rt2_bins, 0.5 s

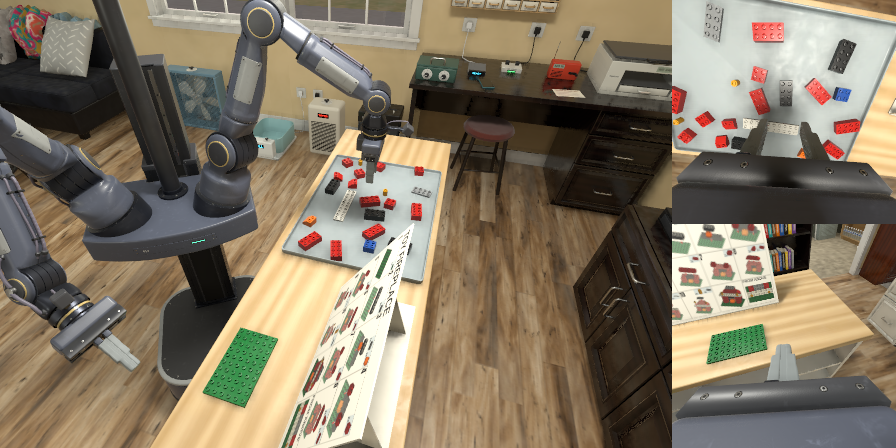R 578 -45 127, 61 59 -53, 69 -72 0, 0. L 180 571 165, 0 0 -100, 86 -52 0, 46. Base. Camera 1012 210 765, -72 22 -66, 29 96 0

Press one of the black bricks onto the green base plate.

0 128 128 128 128 128 128 252 130 130 109 128 128 132 148 128 128 128
